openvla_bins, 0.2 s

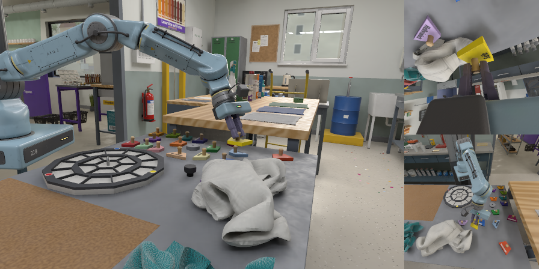R 93 -2 707, 31 93 -19, 77 -13 63, 14. Base. Camera 268, 3 -97 -23

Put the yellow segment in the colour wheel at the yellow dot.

105 120 124 128 154 136 35 128 128 128
